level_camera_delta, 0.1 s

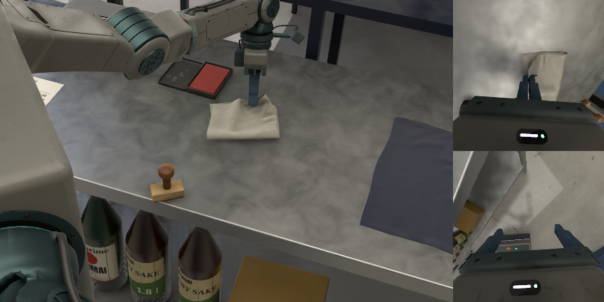R 463 940 516, 0 100 0, 42 0 -91, 110. L 85 944 1170, -1 95 -31, -5 -31 -95, 3. Camera 975, 2 69 73, 100 -3 0

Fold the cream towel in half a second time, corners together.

R500500500500500500500 L500503501501500500497
